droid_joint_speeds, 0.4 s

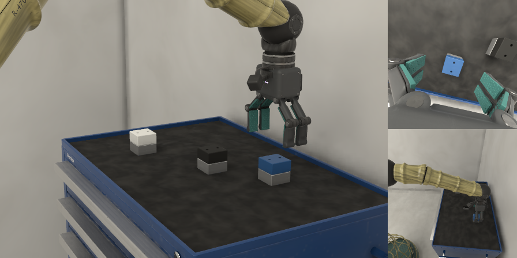R joints 132 4 -31 74 22 -63 10, 848 -523 94, 0 0 -100, 71 71 0, 112. Torso joints 599. Camera -326 -691 456, 92 27 -28, 28 -96 0

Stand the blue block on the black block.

[-0.03, 0.01, 0.02, 0.02, 0.00, 0.06, -0.02, 0.00, 0.000]
